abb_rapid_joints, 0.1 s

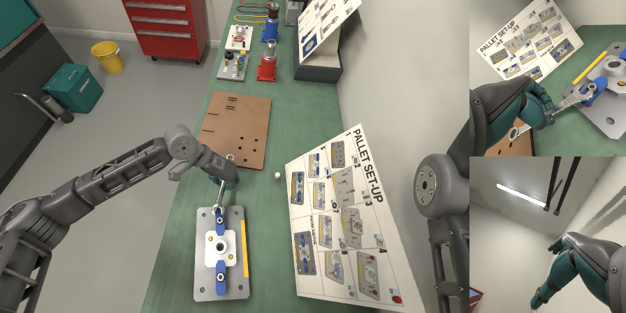R joints 86 12 -16 97 16 -72 24, 605 -151 1692, 90 23 -37, 38 -1 92, 96, tips 15 -12 123, 21 106 124, 4 106 125, -13 107 122. L joints 50 40 -62 101 87 -68 -45, 467 69 990, 0 0 -100, 8 100 0, 12, tips 15 -32 124, 24 -59 125, 6 -60 125, -10 -43 56. Torso joints 450. Base. Head 6 60. Camera 226 7 1598, 49 5 -87, 11 -99 0
T_ROB_R: MoveAbsJ [85.7,12.2,-16.2,97.3,16.0,-72.1,23.6], vmax, fine, tool0;
T_ROB_R: g_MoveTo 96.0;
T_ROB_R: Set_thumb [14.9,-12.0,123.1];
T_ROB_R: Set_index [21.1,105.7,124.2];
T_ROB_R: Set_middle [4.0,106.4,125.3];
T_ROB_R: Set_ring [-12.5,106.7,121.6];
T_ROB_L: MoveAbsJ [50.4,39.8,-61.9,101.5,86.5,-68.4,-45.3], vmax, fine, tool0;
T_ROB_L: g_MoveTo 12.3;
T_ROB_L: Set_thumb [15.0,-32.1,124.0];
T_ROB_L: Set_index [24.2,-59.2,125.4];
T_ROB_L: Set_middle [5.8,-59.7,125.1];
T_ROB_L: Set_ring [-10.1,-43.0,55.8];
Set_torso [450.3];
Set_base [0.0,0.0,0.0];
Set_head [6.3,60.2];

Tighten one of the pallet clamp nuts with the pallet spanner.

T_ROB_R: Set_index [21.1,105.6,124.3];
T_ROB_R: Set_ring [-12.6,106.7,121.6];
T_ROB_L: MoveAbsJ [49.8,39.7,-62.1,101.0,86.2,-67.8,-45.9], vmax, fine, tool0;
T_ROB_L: g_MoveTo 0.2;
T_ROB_L: Set_thumb [17.2,-55.9,114.6];
T_ROB_L: Set_index [21.7,-46.8,120.5];
T_ROB_L: Set_middle [5.4,-49.4,120.7];
T_ROB_L: Set_ring [-10.1,-43.1,55.7];
